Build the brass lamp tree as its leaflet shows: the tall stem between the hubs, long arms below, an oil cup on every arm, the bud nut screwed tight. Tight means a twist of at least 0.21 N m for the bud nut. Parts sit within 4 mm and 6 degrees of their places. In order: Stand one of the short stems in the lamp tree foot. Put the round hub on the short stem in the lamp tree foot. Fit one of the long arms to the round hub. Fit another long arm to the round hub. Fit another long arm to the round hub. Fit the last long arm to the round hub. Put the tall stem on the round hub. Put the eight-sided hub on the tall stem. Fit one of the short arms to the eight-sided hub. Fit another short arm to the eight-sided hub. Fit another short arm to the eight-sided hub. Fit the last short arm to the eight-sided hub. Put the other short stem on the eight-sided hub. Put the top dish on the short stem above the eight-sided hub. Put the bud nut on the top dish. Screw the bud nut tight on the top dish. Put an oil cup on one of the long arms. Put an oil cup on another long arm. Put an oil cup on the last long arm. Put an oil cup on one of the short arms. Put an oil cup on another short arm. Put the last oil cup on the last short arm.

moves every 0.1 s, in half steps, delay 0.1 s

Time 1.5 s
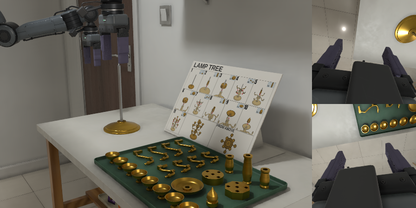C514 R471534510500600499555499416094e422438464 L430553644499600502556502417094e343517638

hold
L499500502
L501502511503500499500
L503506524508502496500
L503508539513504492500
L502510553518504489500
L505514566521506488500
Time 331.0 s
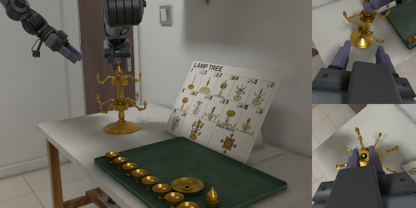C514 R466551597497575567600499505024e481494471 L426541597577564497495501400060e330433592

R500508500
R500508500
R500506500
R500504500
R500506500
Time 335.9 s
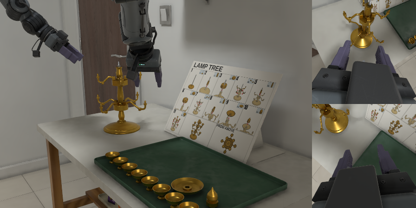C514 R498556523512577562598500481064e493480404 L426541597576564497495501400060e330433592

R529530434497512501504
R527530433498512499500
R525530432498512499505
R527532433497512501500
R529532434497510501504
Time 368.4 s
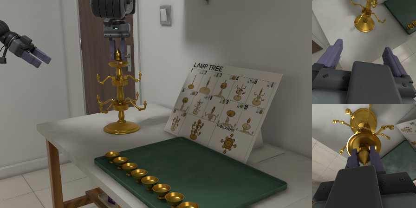C514 R466543593501600499600499492027e470490506 L391544601581559497495501400094e295445575

R499502502
hold
R502502501
R500502500
R500502500
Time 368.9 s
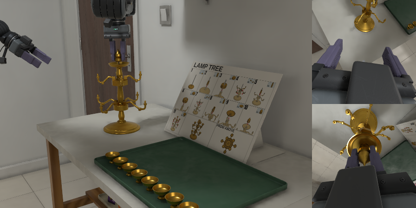C514 R466543593501600499600499492027e470490506 L391544601581559497495501400094e295445575

R500502500
R500502500
R500502500
hold
R500502500
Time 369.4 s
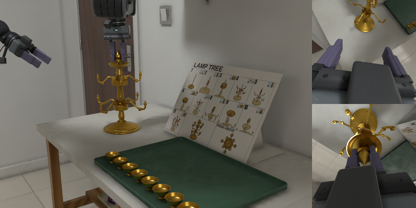C514 R466544593501600499600499492027e471490506 L391544601581559497495501400094e295445575

hold
R500502500
R500502500
hold
R500502500
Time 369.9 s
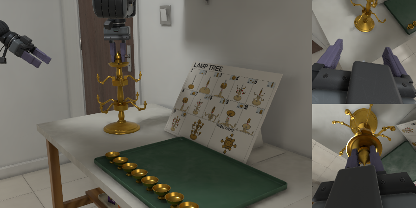C514 R466545593501600499600499492027e471490506 L391544601581559497495501400094e295445575

hold
R500502500
hold
R500502500
R500498500
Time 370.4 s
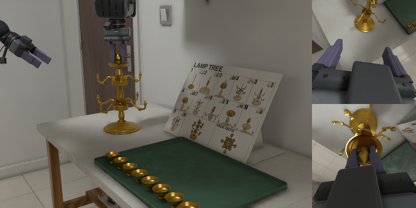C514 R466546593501600499600499492027e471490506 L391544601581559497495501400094e295445575

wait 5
R498498499500500500506
hold
hold
hold
R500500500
hold
hold
hold
R500498500
hold
hold
hold
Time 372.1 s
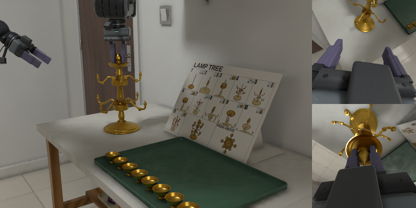C514 R466546593501600499600499492027e471490506 L391544601581559497495501400094e295445575

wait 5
R500498500500504500500
R500498500500516500500
R500498500500526500500
R500498500500530500500
R500498500500530500500
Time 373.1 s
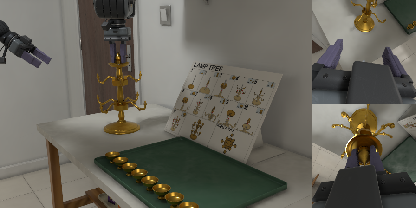C514 R466546593500600499597499476027e472490505 L391544601581559497495501400094e295445575

R500498500500530500500
R500498500500530500500
R500498500500530500500
R500498500500530500500
R500498500500530500500
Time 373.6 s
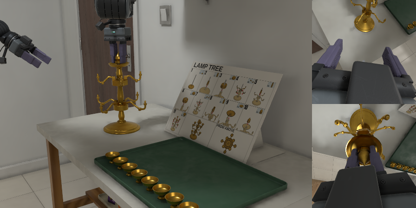C514 R466546593500600499587499451027e472490505 L391544601581559497495501400094e295445575

R500498500500530500500
R500498500500530500500
R500498500500530500500
R500498500500530500500
R500498500500530500500
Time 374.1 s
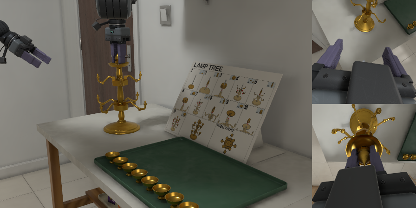C514 R465546592500600499569499428027e473490504 L391544601581559497495501400094e295445575

R500498500500530500500
R500498500500530500500
R500498500500528500500
R500498500500524500500
R500498500500514500500
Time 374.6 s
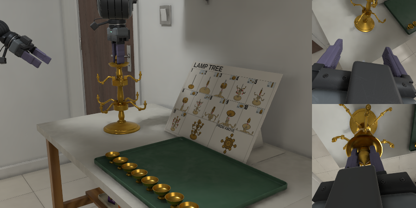C514 R465546592500600499547499412027e474490504 L391544601581559497495501400094e295445575

hold
hold
R500498500500510500500
R500498500500536500500
R500498500500560500500
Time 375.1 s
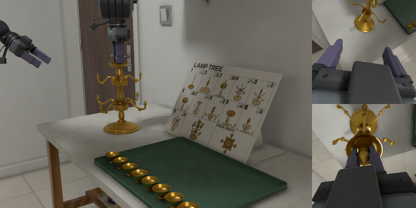C514 R465546592499600499531499405027e474490504 L391544601581559497495501400094e295445575

R500498500500568500500
R500498500500570500500
R500498500500570500500
R500498500500568500500
R500498500500568500500
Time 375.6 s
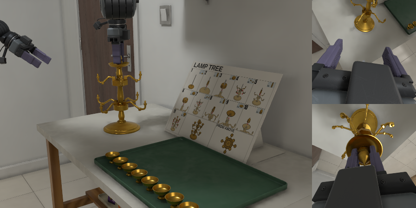C514 R464546592499600500465499406027e476490504 L391544601581559497495501400094e295445575

R500498500500570500500
R501498498500570500500
R501498498500570500500
R500498500498568499500
R500498500498568499500
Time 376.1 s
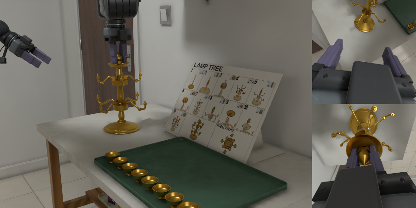C514 R463546593499600500414499449028e477490507 L391544601581559497495501400094e295445575

R500498500500570500500
R500498500500570500500
R500498500500568500500
R500498500500568500500
R500498500500570500500
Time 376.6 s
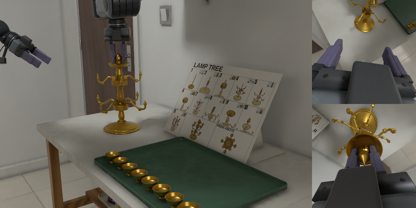C514 R463546594499600501401499514027e478489510 L391544601581559497495501400094e295445575

R500498500500560500500
R500498500500532500500
hold
hold
R500500500500500500515
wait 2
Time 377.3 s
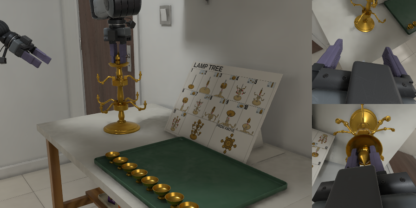C514 R463546594500600501409499542027e478489512 L391544601581559497495501400094e295445575

hold
hold
hold
hold
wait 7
R500500500500492500500
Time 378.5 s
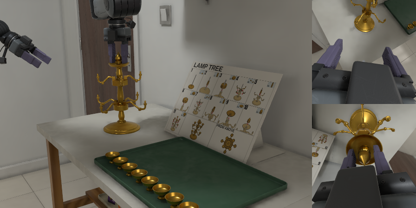C514 R463546594500600501409499542042e478489512 L391544601581559497495501400094e295445575

R500500500500470500500
R500500500500448500500
R500500500500440500500
R500500500500442500500
R500500500500440500500
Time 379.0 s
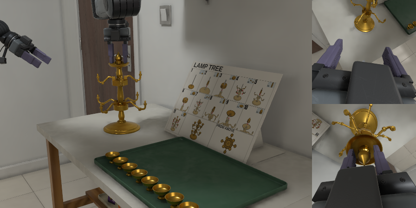C514 R463546594499600501400499497042e478489510 L391544601581559497495501400094e295445575

R502500501500440500500
R503500499500442500500
R501500498500442500500
R500500500502440501500
R499500502501440503500
